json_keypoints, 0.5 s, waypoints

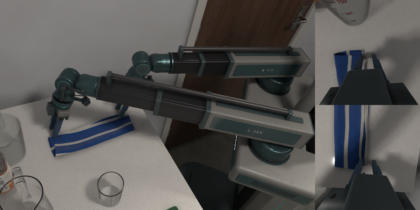R 603 139 928, 21 20 -96, 70 -71 0, 28. L 784 324 928, 21 20 -96, 70 -71 0, 28. Camera 361 856 1836, 9 -66 -74, -94 -30 15
{"right": {"points": [578.7, 114.9, 1043.1, 586.7, 156.2, 928.2, 620.1, 122.2, 928.2]}, "left": {"points": [758.5, 299.3, 1042.8, 800.7, 306.6, 928.2, 767.0, 341.1, 928.1]}}

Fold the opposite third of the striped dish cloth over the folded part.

{"right": {"points": [577.7, 115.0, 1112.4, 586.0, 156.2, 997.5, 619.4, 122.2, 997.6]}, "left": {"points": [757.8, 299.6, 1112.2, 800.1, 306.7, 997.5, 766.4, 341.1, 997.4]}}
